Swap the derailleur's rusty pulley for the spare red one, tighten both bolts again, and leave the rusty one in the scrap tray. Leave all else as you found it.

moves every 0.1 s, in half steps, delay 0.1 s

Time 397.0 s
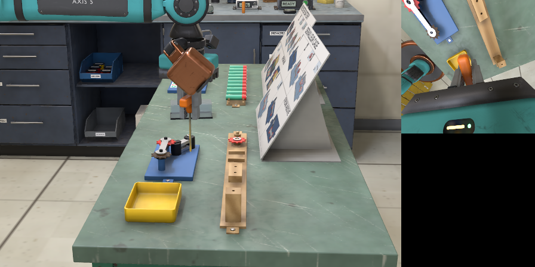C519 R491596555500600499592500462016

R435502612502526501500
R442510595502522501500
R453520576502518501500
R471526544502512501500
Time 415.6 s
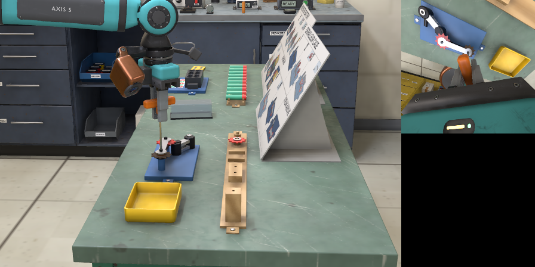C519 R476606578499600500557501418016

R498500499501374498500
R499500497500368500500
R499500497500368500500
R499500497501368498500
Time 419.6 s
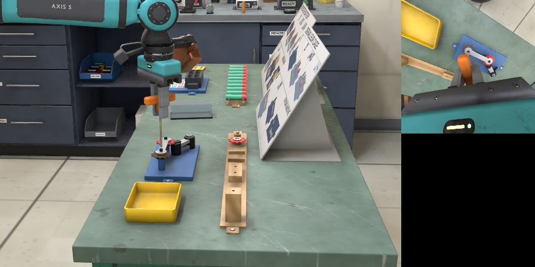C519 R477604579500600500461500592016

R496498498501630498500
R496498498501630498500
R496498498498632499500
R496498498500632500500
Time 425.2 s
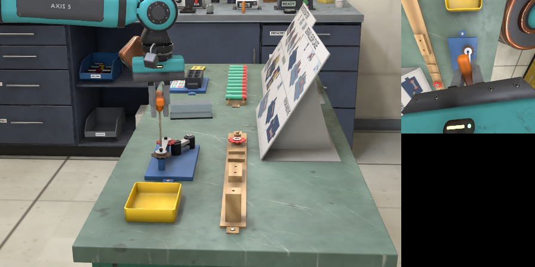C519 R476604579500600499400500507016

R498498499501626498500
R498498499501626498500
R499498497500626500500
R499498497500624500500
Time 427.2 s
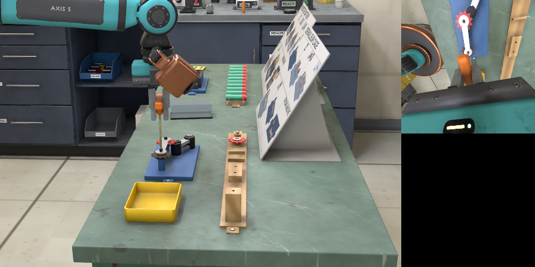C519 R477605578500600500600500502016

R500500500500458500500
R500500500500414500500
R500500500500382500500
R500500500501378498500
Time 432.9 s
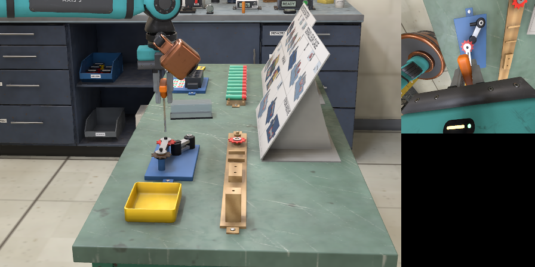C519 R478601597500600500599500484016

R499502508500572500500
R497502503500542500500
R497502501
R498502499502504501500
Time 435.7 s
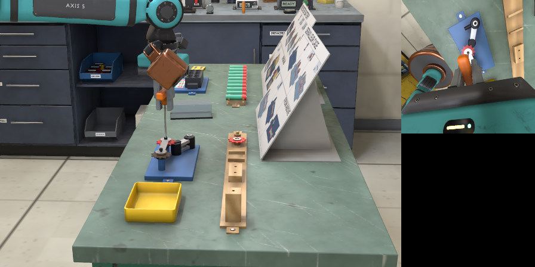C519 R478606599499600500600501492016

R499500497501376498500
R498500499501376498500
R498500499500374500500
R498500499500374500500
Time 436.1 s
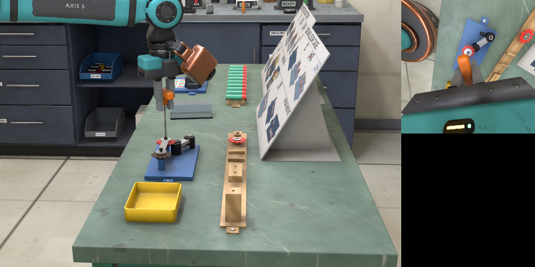C519 R478606599499600500576501565016

R498500499500374500500
R498500499500376500500
R498500499500376500500
R500500500500376500500
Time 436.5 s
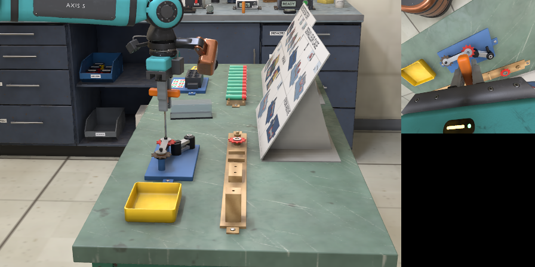C519 R478606600500600499508501600016

R500500500500374500500
R500500500502374501500
R500500500502374501500
R500500500502376501500
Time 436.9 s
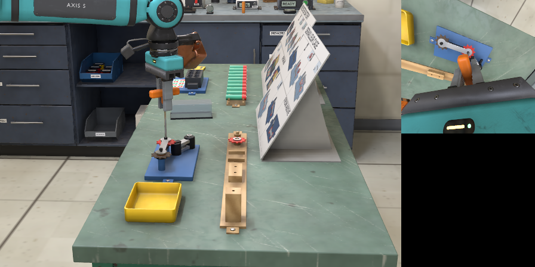C519 R478606600500600499435501576016

R498500499501376498500
R498500499501376498500
R498500499501374498500
R498500499500374500500
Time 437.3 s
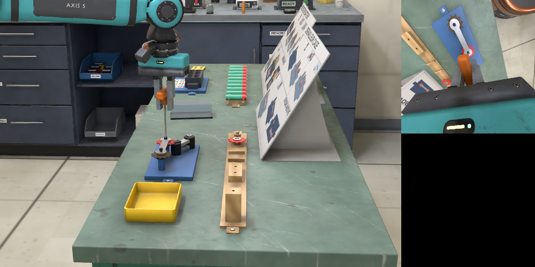C519 R478606600501600500400501509016

R498500499500374500500
R498500499500376500500
R498500499500376500500
R498500499500376500500
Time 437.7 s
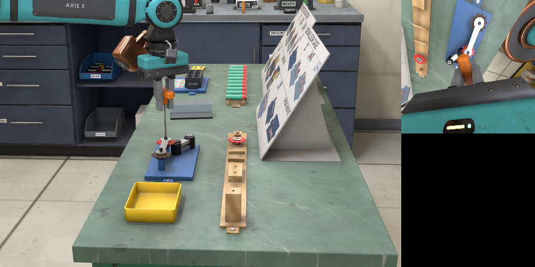C519 R477606600500600500423500436016

R499500497500384500500
R497496497500432500500
R497494497498486499500
R498490499499528497500
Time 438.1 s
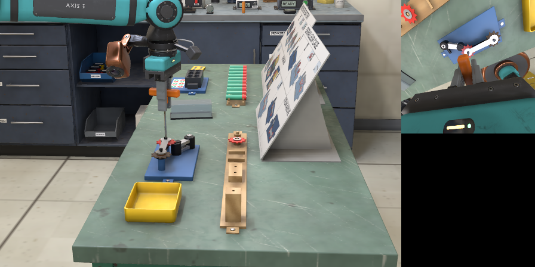C519 R477606600499600501472501404016

R498486499499546497500
R498486499500574500500
R498492499500604500500
R498496499500624500500
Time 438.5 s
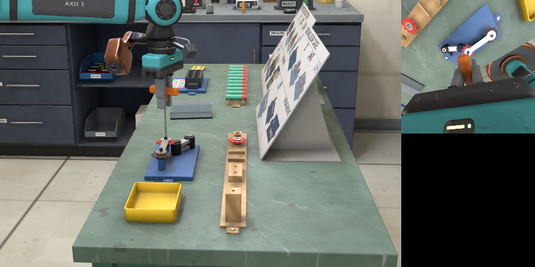C519 R477604600500600500441500419016

R498498499501630498500
R498498499501630498500
R500498500503632499500
R500498500503632499500
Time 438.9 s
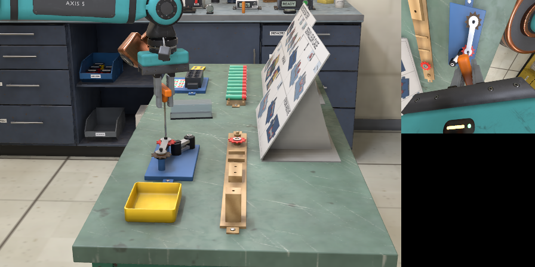C519 R478604600500600499401500488016

R500498500501632498500
R498496499500632500500
R499496497500632500500
R499496497501632498500
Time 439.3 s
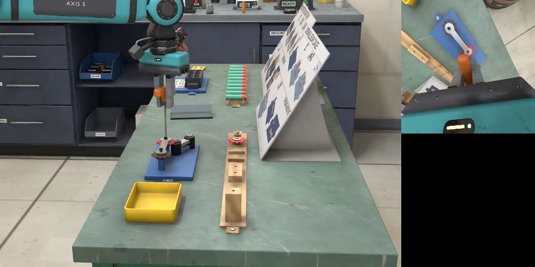C519 R478604600500600500425500566016

R499496497499632497500
R496496498498632499500
R496498498500632500500
R496498498500632500500
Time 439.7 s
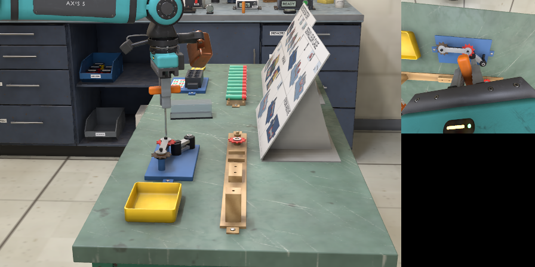C519 R479604600500600499498501600016

R497498497500632500500
R497496497498632499500
R499498497498630499500
R498498499498630499500
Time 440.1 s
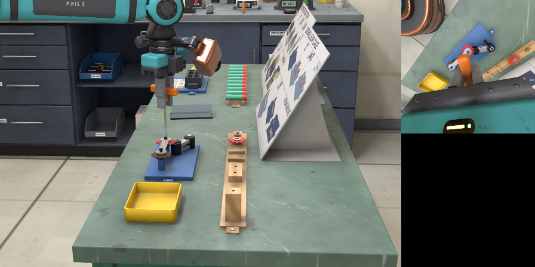C519 R478604599500600500573501569016

R496498498500632500500
R496496498500632500500
R496496498500632500500
R498496499500632500500
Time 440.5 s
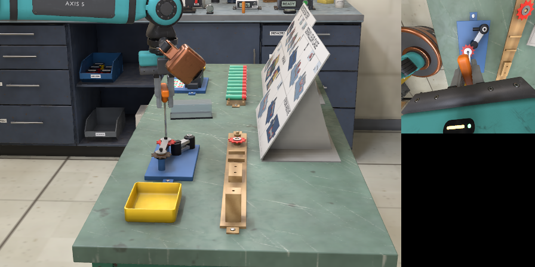C519 R478604599500600500600500493016

R497498501500626500500
R496500498500598500500
R496506498500564500500
R497508497502532501500
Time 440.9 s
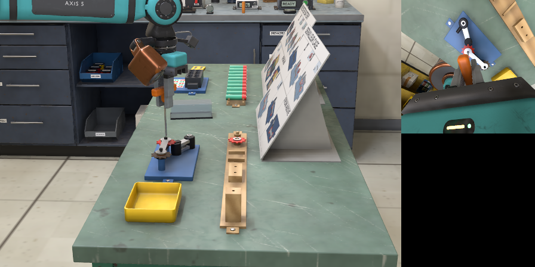C519 R478605599500600500570500429016

R499510497
R499506497
hold
hold
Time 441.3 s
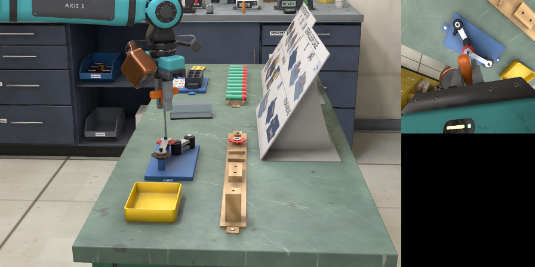C519 R477606599500600501563501422016

R498502499498454499500
R498502499498408499500
R499502497498374499500
R499502497500368500500
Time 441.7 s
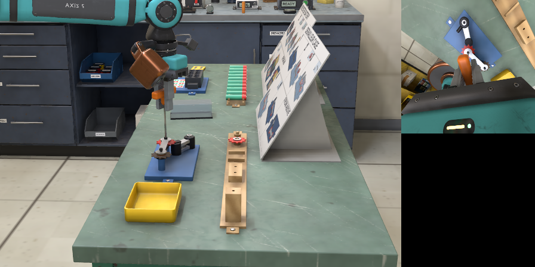C519 R478606599499600500590501457016

R499500497500366500500
R499500497500366500500
R499500497499366497500
R499500497501368498500
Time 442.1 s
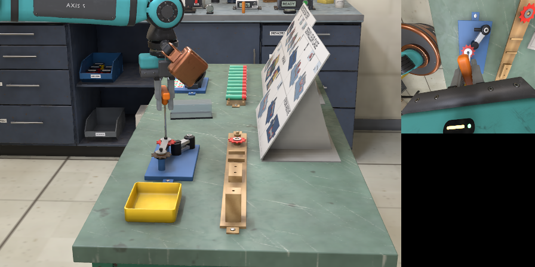C519 R478606599499600500593501538016

R499500497501368498500
R499500497500368500500
R498500499498366499500
R498502499498366499500
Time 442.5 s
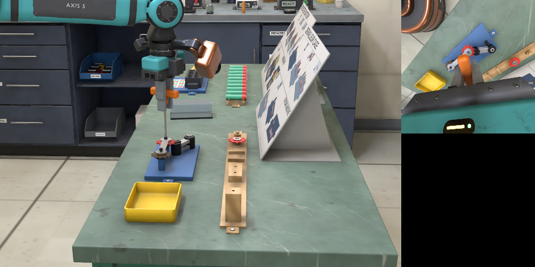C519 R479606599500600500535501594016

R497502501500368500500
R497502501500368500500
R497502501502368501500
R497502501502366501500
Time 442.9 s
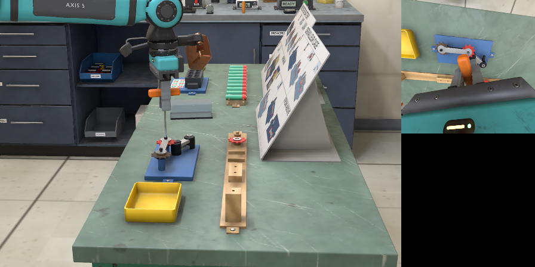C519 R478606600501600499455501589016

R498502499501366503500
R498502499499366502500
R498502499500368500500
R496502498500368500500
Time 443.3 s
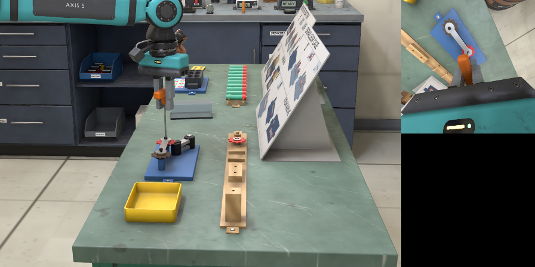C519 R478606600501600499404501527016

R496502498500368500500
R499502497499366502500
R499502497499366502500
R499502497499368502500
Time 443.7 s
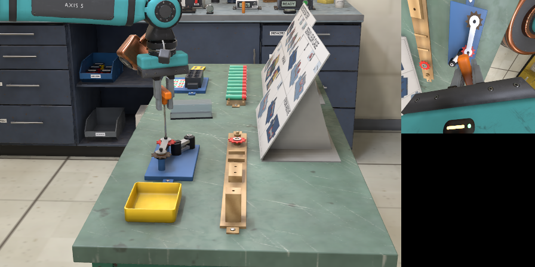C519 R477606600500600501415501447016

R496502498498368499500
R496500498498378499500
R498498499498426499500
R499494497500484500500
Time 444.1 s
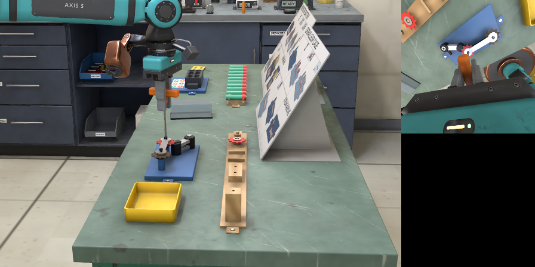C519 R477606600500600501471501404016

R498490499500526500500
R498486499500544500500
R500486500498574499500
R500492500500604500500
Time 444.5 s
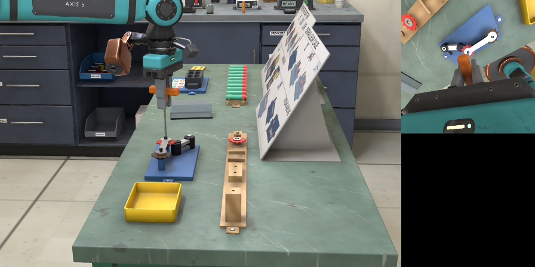C519 R477604600500600500448500414016

R498496499501624498500
R498498499501630498500
R498496499501632498500
R498496499500632500500
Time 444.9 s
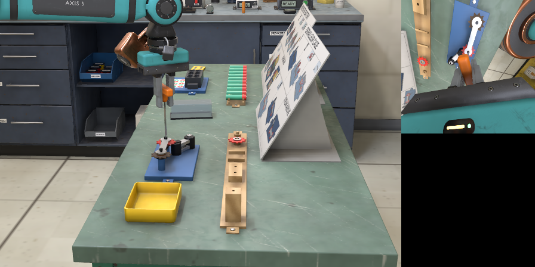C519 R478604600500600499402500478016

R499496497501632498500
R499496497501632498500
R499498497501632498500
R498498499501632498500
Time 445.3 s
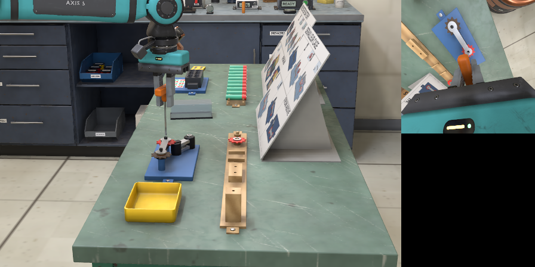C519 R478604600500600499418501558016

R498498499501630498500
R498496499501630498500
R499496497500632500500
R499498497500632500500
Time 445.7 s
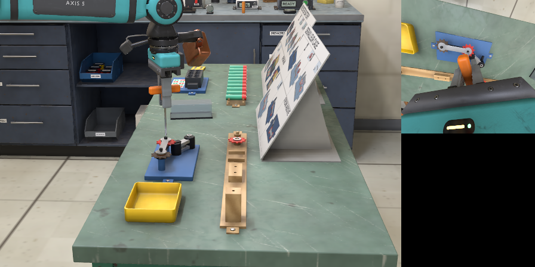C519 R479604600500600500487500599016

R499498497500632500500
R497498497500632500500
R497496497500632500500
R496498498498632499500
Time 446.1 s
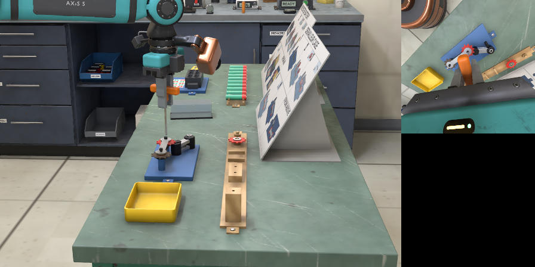C519 R479604599499600500565500576016

R496498498498632499500
R496498500500632500500
R496496498500632500500
R496498498500632500500
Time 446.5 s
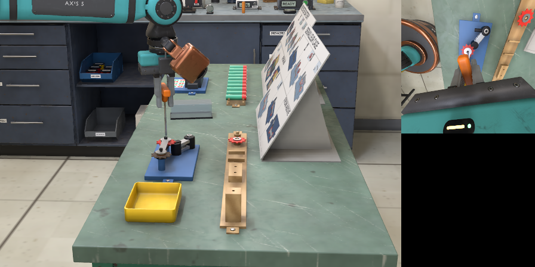C519 R478604599500600500600500503016

R496498498500632500500
R496498500500626500500
R496500498500598500500
R498504499501564503500
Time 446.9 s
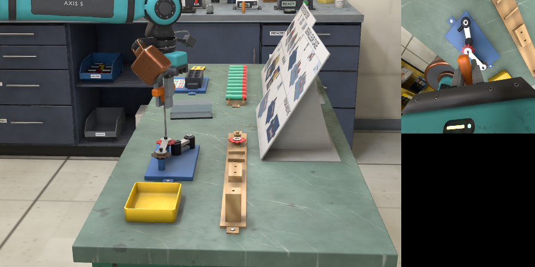C519 R477604599500600500573500432016

R498508499502530501500
R498510499
R498506499500502500500
hold
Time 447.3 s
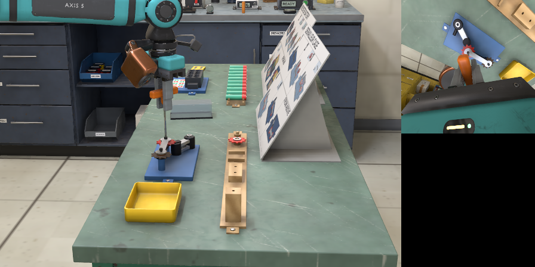C519 R477606599500600501564500423016

hold
hold
hold
R499502497500454500500
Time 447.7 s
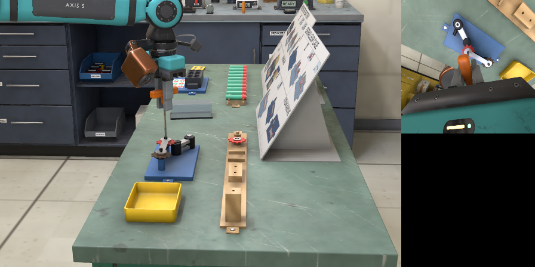C519 R477606599500600500563501423016

R499500497500408500500
R499500497500374500500
R499500497499368497500
R499500497499368497500
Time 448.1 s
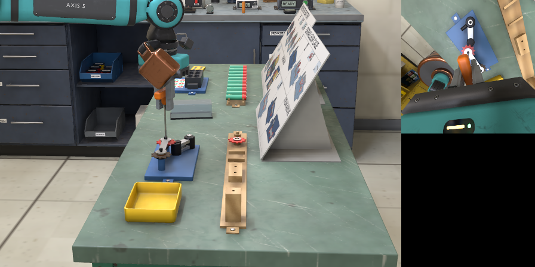C519 R478606599499600500597501477016

R498500499501368498500
R500500500500368500500
R500500500500368500500
R500500500501366498500
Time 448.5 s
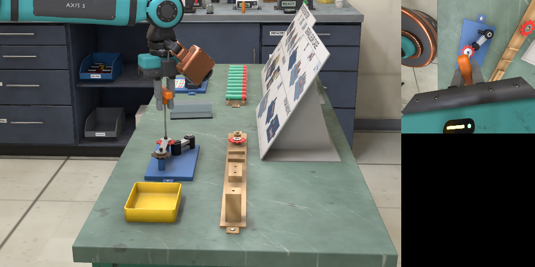C519 R478606599499600499583501556016

R498498499501368498500
R498498499501368498500
R498500499500368500500
R500500500502368501500
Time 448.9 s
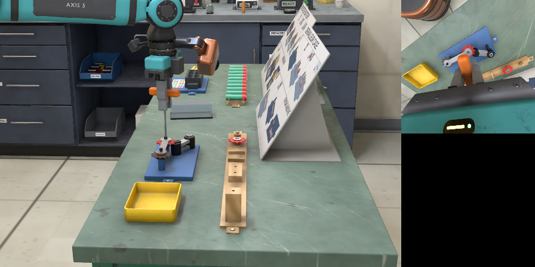C519 R479606600500600499514501599016

R500500500502368501500
R500500500502370501500
R498500499501370498500
R498500499501370498500
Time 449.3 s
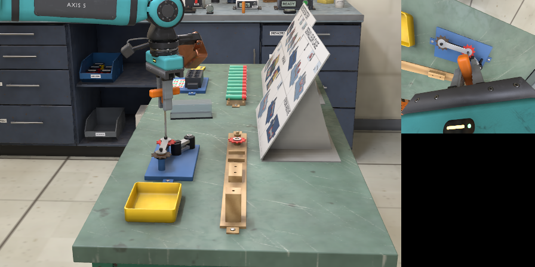C519 R478606600500600499437501577016

R498500499501368498500
R500500500500368500500
R500500500500370500500
R498500499500370500500
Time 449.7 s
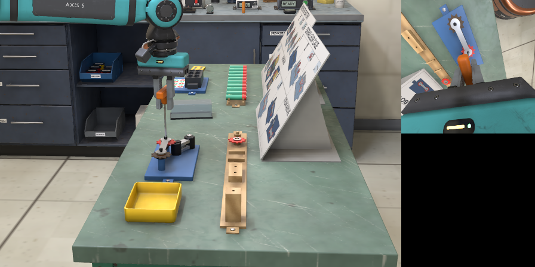C519 R478606600500600500400500506016

R498500499500370500500
R498500499500368500500
R498500499500368500500
R496500498500368500500
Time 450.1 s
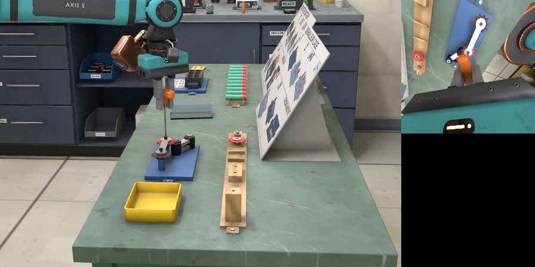C519 R477606600500600500429500430016

R496500498500380500500
R498498499500430500500
R497494501500486500500
R497490501500528500500
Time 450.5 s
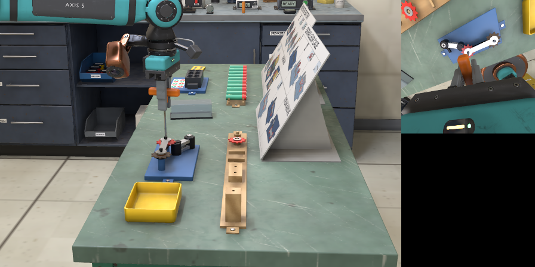C519 R477606600500600500471500404016

R497486501501546498500
R498486499501574498500
R501492498500604500500
R501496498500624500500
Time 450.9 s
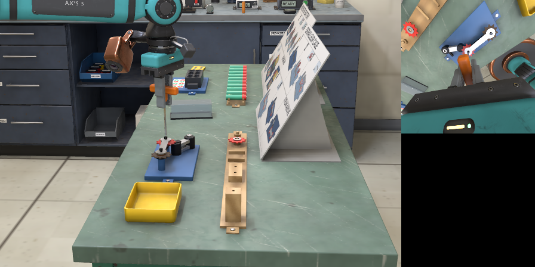C519 R477604600501600500434500425016

R501498498502630501500
R498498499501632498500
R496498498501632498500
R496498498501632498500
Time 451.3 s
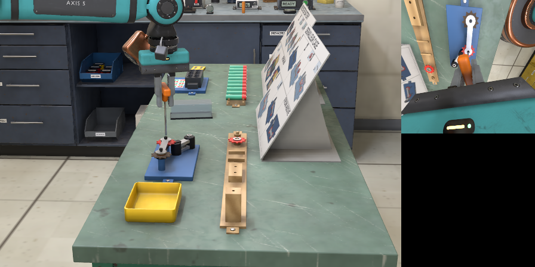C519 R478604600500600499400500498016

R496496498501632498500
R498496499501632498500
R498496499500632500500
R499498497500632500500
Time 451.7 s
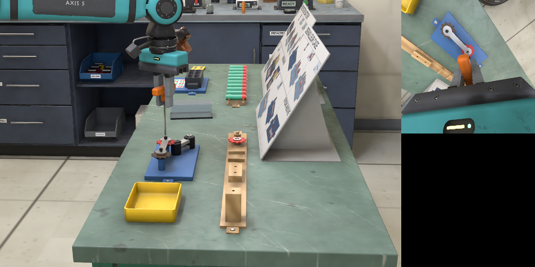C519 R478604600500600499432500573016

R500498496500632500500
R499498497501632498500
R499498497501632498500
R496496498498632499500
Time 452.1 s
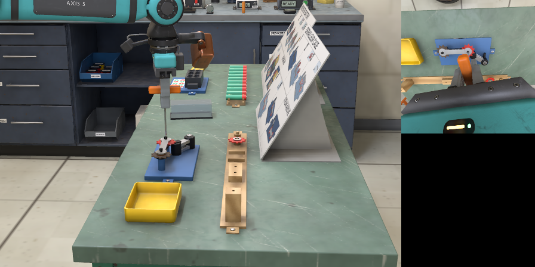C519 R479604600500600500508500600016

R496496498500630500500
R496496498500630500500
R497496497500632500500
R497496497497632501500
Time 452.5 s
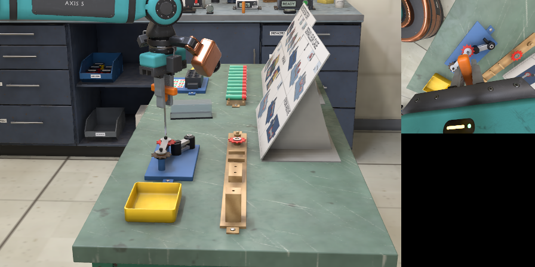C519 R478604599500600500579500561016

R499496497497632501500
R498498499500632500500
R498498499500632500500
R496496498500632500500
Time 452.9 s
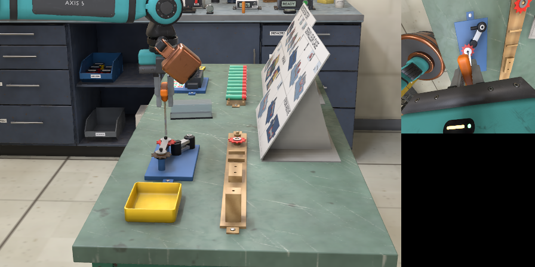C519 R478604599500600500598500482016

R496498498500626500500
R496500498500598500500
R496506498500564500500
R498508499500530500500
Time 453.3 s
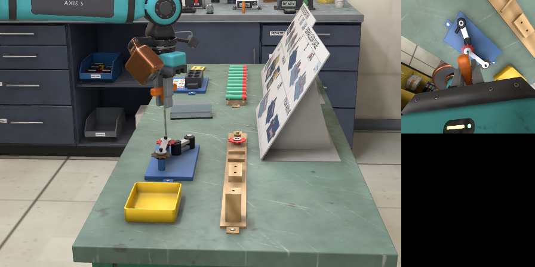C519 R477604599500600500568500426016

R498510499502512501500
hold
hold
hold
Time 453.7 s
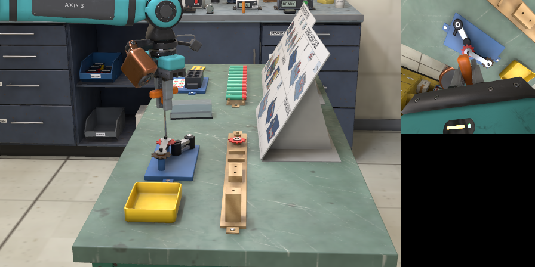C519 R477606599500600501563501423016

R498500499498454499500
R499502497498408499500
R499500497498374499500
R501500498500368500500
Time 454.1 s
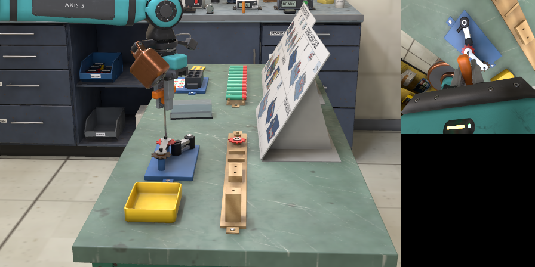C519 R478606599499600500590501457016

R500500500500368500500
R500500500500368500500
R498500499501368498500
R498498499501366498500
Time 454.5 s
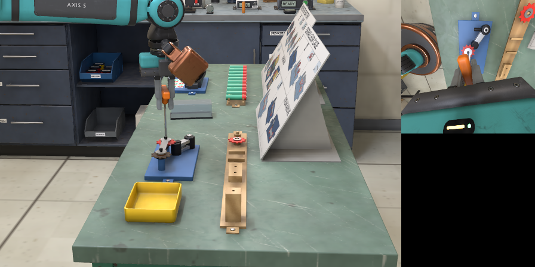C519 R478606599499600499593501537016

R500498500501366498500
R500498500501366498500
R501498498503368499500
R498498499503370499500
